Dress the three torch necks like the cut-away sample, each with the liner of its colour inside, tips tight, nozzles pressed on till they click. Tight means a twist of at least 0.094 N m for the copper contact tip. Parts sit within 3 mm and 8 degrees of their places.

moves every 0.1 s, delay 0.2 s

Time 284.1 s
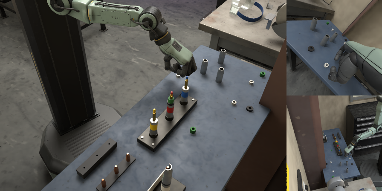C544 R537683467499600500591501459015t522533629i523580630m508552589r486549580e426618499

hold
hold
hold
R499503500
R498507500
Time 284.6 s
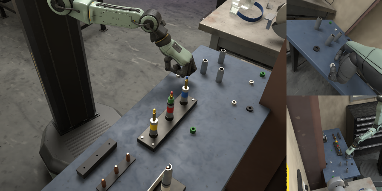C544 R538687471499600500591501459015t522533629i523580630m508552589r486549580e426618499

R499510500
R499510500t500502500i500498500
R500506500t500505500i500495500
hold
Ri501495500
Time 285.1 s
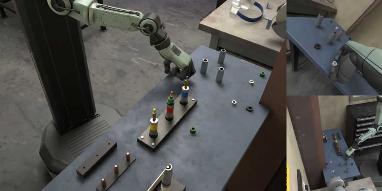C544 R537691471499600500591501459013t522534629i523579630m508552589r486549580e426618499

R500500500i501495500
Rt500501500i501495500
Rt500502500i500495500
Rt500503500i500495500
R500499500t500499499i500499499
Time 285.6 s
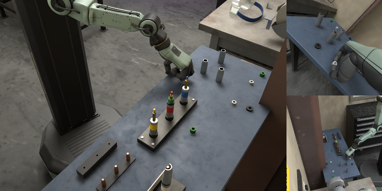C544 R538691471499600500591501459005t522538629i524572631m508552589r486549580e426618499

R500496501t500501498i500498498m500500498r500500498
R499493501t501504497i501496497m500500496r500500496
R499490501t501505498
R499488501t501506498i501495498m500500496r500500496
R500492500i501495498m500500496r500500497
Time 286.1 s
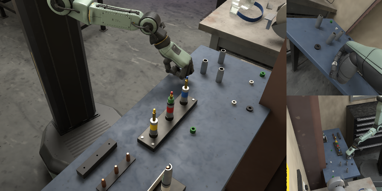C544 R537689471499600500591501459004t522538628i524570630m508552587r486549577e426618499

Rm500500496r500500497
Rm500500496r500501497
Rm500500496r500501497
R500498500
R499484498i501494498m500500497r500501497
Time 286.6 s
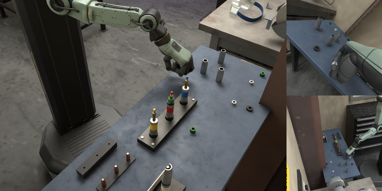C544 R537686471499600500591501459003t522539628i525570630m508552581r486549572e425618499

R497469494
R496460485499501500500m500501498r500501497
R496458476499501500500
R495460468499501499500
R494464462
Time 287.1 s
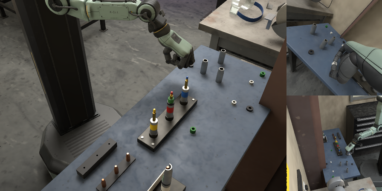C544 R536672466500600499591500459003t522539628i525569631m508553577r486551568e424618499

R492470458499501500500
R491474456498501500500
R490479454
R490483453499501500500
R490488451499501499500
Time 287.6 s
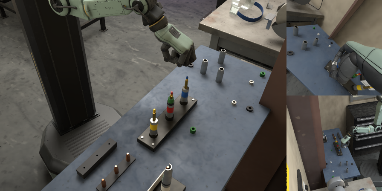C544 R532655444502600497591497458003t522539628i525569631m508553576r486551567e428618497

R490492450498501499500
R490496450
R490500454499501500500
R492506464499501500500
R495510476
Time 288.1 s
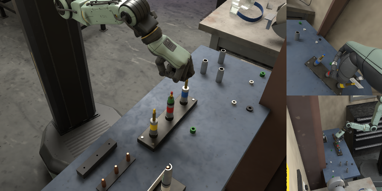C544 R526650417503600496590495457003t522539628i525569631m508553576r486551567e435616488

R498507488
hold
R500500501
hold
hold
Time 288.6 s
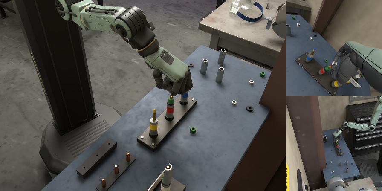C544 R525653408503600495590495456003t522539628i525569631m508553576r486551567e438615483

hold
R499505500
R498510500
R498511501
R499509501
R501506499
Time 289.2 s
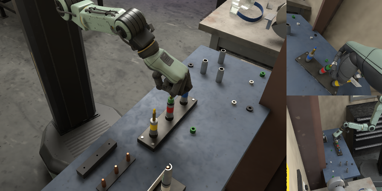C544 R524656408503600495590495456003t522539628i525569631m508553576r486551567e437615483

R501503499t501504499i501494496m500501499r500501500
R501502501
R500501503
R499501502
R498501501
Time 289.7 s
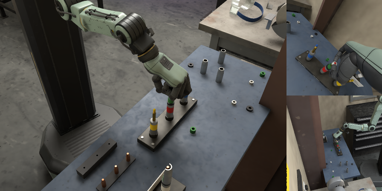C544 R524659408503600495590495456004t523539628i525569630m508554576r486551567e437616484

R497500500
R498500498
R499501498
R501501499
R501502500
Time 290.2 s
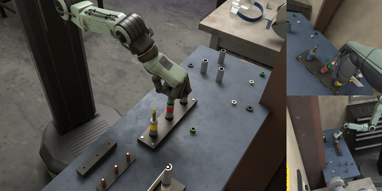C544 R524659408503600495590495456004t523539628i525570630m508554576r486552567e436616484

R500504501
hold
hold
hold
R499503500t500502499i501497499
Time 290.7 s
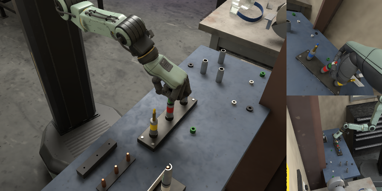C544 R524660408503600495590495456004t523539628i525569630m508554576r486552567e436616484

R499505500t500499500i500499500
Ri500501500
Rt500499500
Rt500499500i500501499
R500496499t500498500i500501500
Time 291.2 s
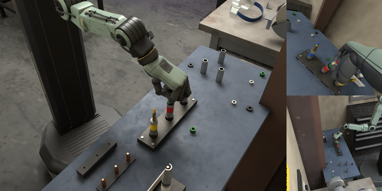C544 R524661408503600495590495456006t523538628i525570630m508554576r486552567e436616484

R500483500t500495500i499505500m500500501r500500501
R501471503500501500500t500498500m500499504r500499503
R507469518500506500500t500496500i499506500m500499506r500498506
R513475535501512500500t500495500i499507500m500498509r500499506
R516488547501516500500t500494500i499507500m500499508r500499507
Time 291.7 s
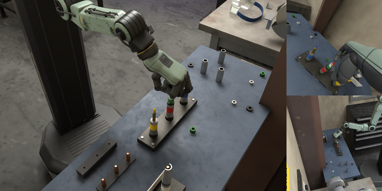C544 R524655409503600495589495455012t523534628i524575630m508554577r486551568e437616484

R516500551501517501500t499497500m500500507r500499506
R516508551501517501500t500499500m500500504
R516513549502517500500r500499503
R517517547502517500500m500500501
R517519547502516500500
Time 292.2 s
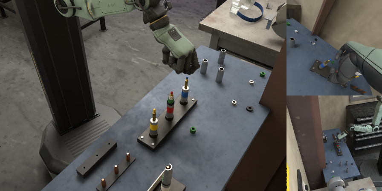C544 R532650433501600495573496432021t522528628i523583630m508553588r487549578e434617493

R517521546502516500500
R516524545502517500500
R515525545502517500500
R515526545502517500500
R516528544502517500500
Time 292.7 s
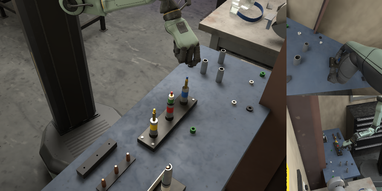C544 R541661459500600498547498412021t523528628i523583630m508553589r487548580e438617497

R516530542502517501500
R515531538502516501500
R512530533502514500500
R508527523501508500500
R504523513
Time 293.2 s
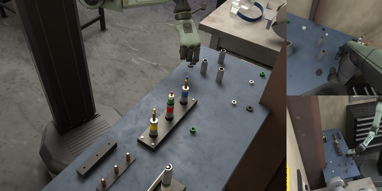C544 R549677482499600500517500401021t523528628i523583630m508553589r487548580e455613503

R502513505
hold
R500500500
hold
hold
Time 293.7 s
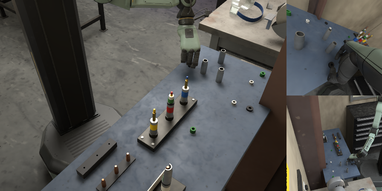C544 R552687489499600500509500400021t523528628i523583630m508553589r487548580e462610506

R502503500
R503508499
R503511500
R501511500t500501500i500499500
R500507500t500505500i501495500
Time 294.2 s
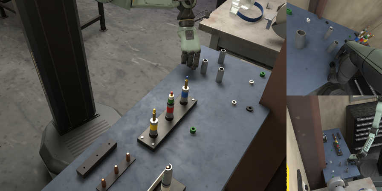C544 R553689489499600500510501400021t523528628i523583630m508553589r487548580e463609506

R499503500
hold
Rt500502500i500496501
Ri500496501
Rt499501500i500496501
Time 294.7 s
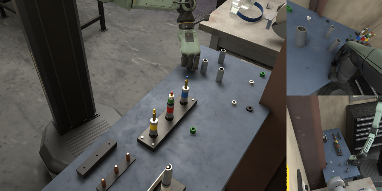C544 R553692489499600500510500400014t523533628i524578630m508553589r487548580e465609506

Rt499503500i500496500
Rt500504500i500499500
R500497500t500501500
R500493501t501503499i501497499m500500497r500500497
R500489500t501504498i501495498m500500496r500500496
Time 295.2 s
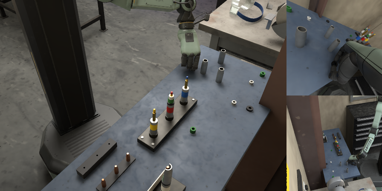C544 R553691489499600500510501400009t522535629i524575630m508553589r487548580e465609506

R499488500
R499492500t501506498i501494498m500500496r500500496
Rt500505498m500500496
Rm500500496r500500497
Rt500505498i501494497m500500496r500501497
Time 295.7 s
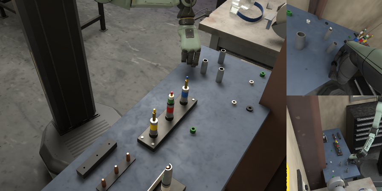C544 R552687490499600501510501400008t523536628i524574630m508553584r487548575e463609506

R500499498
R498491486m500500496r500501497
R495482473501499499500
R491476463m500501497r500501497
R489472458
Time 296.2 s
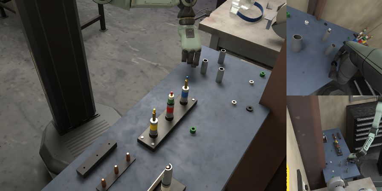C544 R552684486499600501510501401008t523536628i524574631m508553578r487550570e462610505

R490470457500499499500
R490469458r500501499
R490469457500499499500
R490469455500499499500
R489470454500499500500
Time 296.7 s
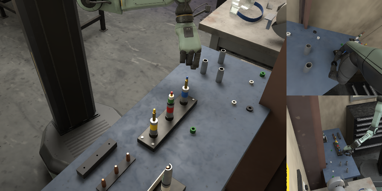C544 R547668463501600502512502401009t523536628i524574631m508554576r486551568e452613498

R489472454500499500500
R490475454500499499500
R490481457500499499500
R492492465
R495501475
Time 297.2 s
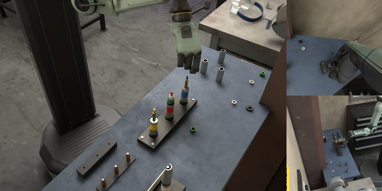C544 R541653438503600504514504401009t523536628i524574631m508554576r486551567e450614491

R497503487
hold
hold
hold
R500502500502500501500
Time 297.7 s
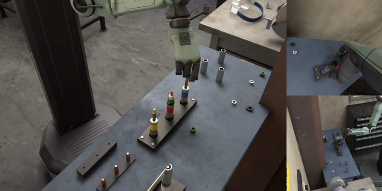C544 R539652428503600504515503401009t523536628i524574631m508554576r486551567e451613488

R499505499505500502500
R499507499504500502500
R500509500
R500509501
R499508501
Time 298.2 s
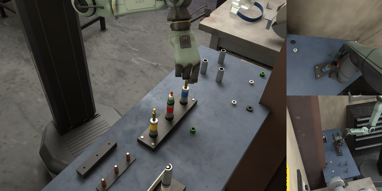C544 R539655428501600509515508401009t523536628i524574631m508554576r486551567e452613487

R500506500
R501506499
R501505500
R501504502
R499501502t501505498
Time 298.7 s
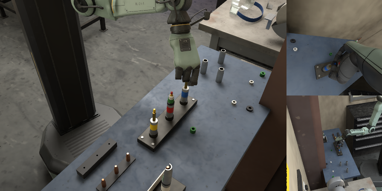C544 R539658428501600508515508401008t522537628i524573629m508554576r486551567e452613487

R497500502
R498500500
R499501499
R500502499
R502502499
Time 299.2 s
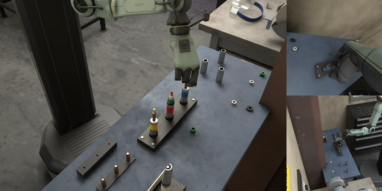C544 R539658428501600509515508401007t523537628i524573629m508554576r486551567e451613487

R501504500
R500506501
R499506501
hold
hold
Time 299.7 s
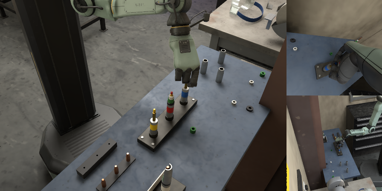C544 R539659428501600508515508401007t522537628i525572629m508554576r486551567e451613487

hold
R500510500
R500519500t501504499i500496499
R500524499t501501500i500499500
R500529499t500499502i500499501
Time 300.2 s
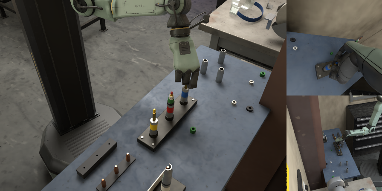C544 R539660429501600508515508401007t522537627i524573629m508554576r486551567e451613487

R500528498501500502500t501498502i501498500
Rt500497502i500498499
Rt500496501i499505501m500499504r500499503
R499495501t500495501i498509502m500499506r500499504
R499482500t500493502i498511502m500499506r500498507
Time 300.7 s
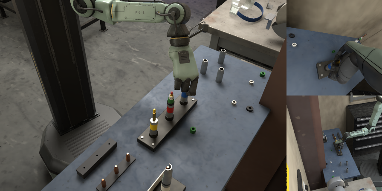C544 R539668428501600509515509402010t522535628i525572628m508554575r486551567e450613487

R501468499t500496500i499506500m500500508r500498507
R502458499500499500500m500500507r500499506
R503452501500496500500t500501499m500500507r500499506
R511450506500491501500t500503499i500497500m500500503r500500503
R521453512499487501500t500501500i500499501m500500502r500500502
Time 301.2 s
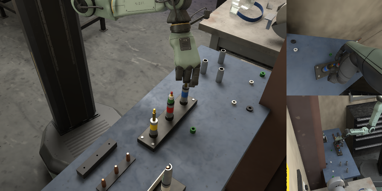C544 R539653428501600508516508402020t522528629i523583630m508552587r487549577e451613487

R532461516499485500500t500501500i500499500
R539470518500485500500t500503499i500498499m500500499r500500498
R543476519500485500500t500499500i500499500m500500501r500500501
R545479522499485499500t500500501i500500501r500500501
R546481522499485499500t500499501i500501501m500500501r500500501
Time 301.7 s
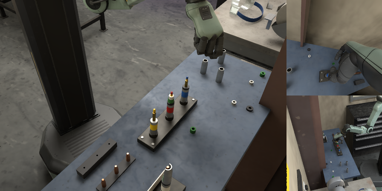C544 R554632436499600507540507409016t522532628i523581630m508552589r487548579e462609485

R547483522499485499500
R547484522499485499500
R547485522499485498500
R545486523499485498500
R544486523499485498500
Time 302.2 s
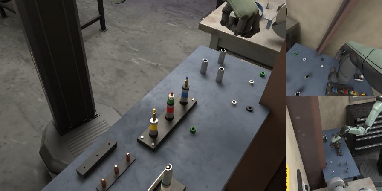C544 R580622448497600504565505424017t522531629i523582631m508552590r487548580e480599485

R545487522499485498500
R546488522499486499500
R546488522499486499500
R546489522500485498500
R543492521500487498500
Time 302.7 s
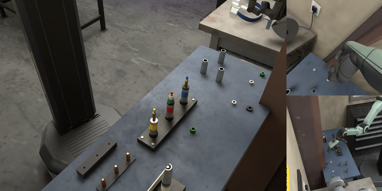C544 R605615460497600501583503445017t522531629i523582631m508552590r487548580e496585486

R539494519499490498500
R530501516500494498500
R521510511500498498500
R512511505
R504505501
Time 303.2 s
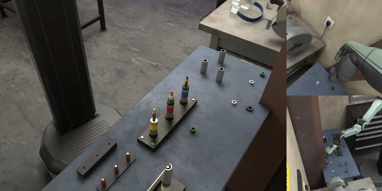C544 R625613471497600500592502462017t522531629i523582631m508552590r487548580e511566488

hold
hold
hold
hold
R500501500
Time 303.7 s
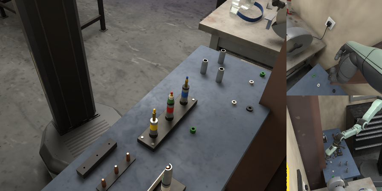C544 R627615471499600500592501462017t522531629i523582631m508552590r487548580e513563489

R500503500
R500507500e500507500
R500511500e500513500
R500515500e500517500
R500518500e500519500
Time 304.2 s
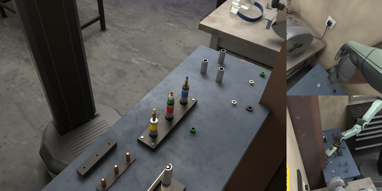C544 R627618472499600500592501461017t522531629i523582631m508552590r487548580e513564489

R500523500e500521500
R500526500e500522500
R500526499e500522500
R500524499e499522500
R500521500e499522500
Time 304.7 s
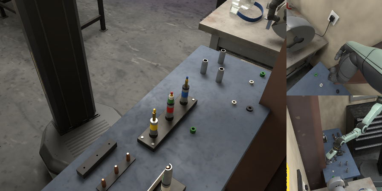C544 R627630472499600500592501461017t522531629i523582631m508552590r487548580e513575489

R499520500e499522500
R499519500e500521500
R500519500e500520500
R500519500e500520500
R500520500e500520500
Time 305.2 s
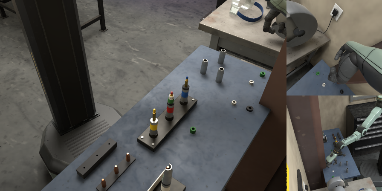C544 R627642471499600500592501461017t522531629i523582631m508552590r487548580e512587489

R500520500e500520500
R500519500e500520500
R500520500e500520500
R500520500e500520500
R500520500e500520500
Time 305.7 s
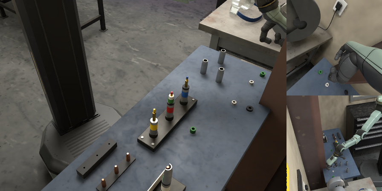C544 R627653471499600500592501461017t522531629i523582631m508552590r487548580e512598489

R500519500e500520500
R500520500e500520500
R500520500e500521500
R500520500e500522500
R500521500e500522500
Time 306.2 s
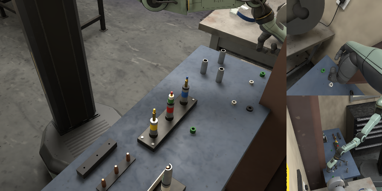C544 R627664472499600500592501461017t522531629i523582631m508552590r487548580e512609489

R499521500e500522500
R499522500e499521500
R500520500e500520500
R500519500e500520500
R500519500e500520500
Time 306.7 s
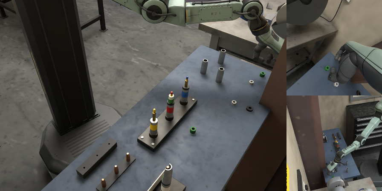C544 R627676472499600500592501461017t522531629i523582631m508552590r487548580e512621489

R500518500e500520500
R500514500e500520500
R500508500e500514500
R499504500
hold
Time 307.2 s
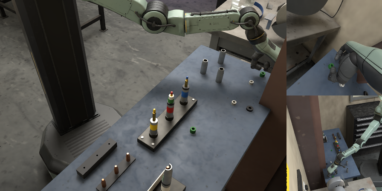C544 R627685472499600500592501461017t522531629i523582631m508552590r487548580e512632489

hold
hold
R499506500
R498510501
R498513502
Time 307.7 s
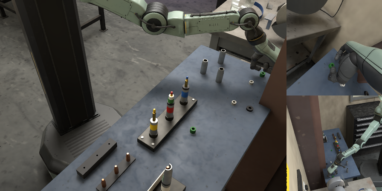C544 R627686472499600500592501461017t522531629i523582631m508552590r487548580e512633489

R500514502t500502500i500498500
R500510500t500505500i500495500
R500504499
Ri500495500
Rt500502500i500495500
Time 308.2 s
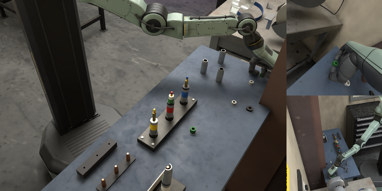C544 R627691472499600500592501461013t522533629i523578630m508552590r487548580e512634489

hold
Rt500502500i500496501
Rt500499500i500500501
Rt500500499i500499500m500500499r500500499
R500499500t501503498i501497498m500500496r500500497
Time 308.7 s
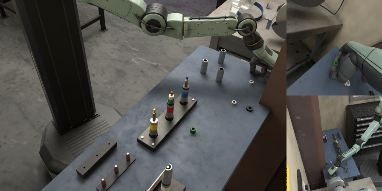C544 R627691472499600500592501461007t522536629i524573630m508552590r487548580e512634489

R500495500t501505498i501495498r500500496
R500489500m500500496
R499487500m500500496r500500497
R499491500t500502500i500498500m500500496r500500497
Rm500500496r500500497
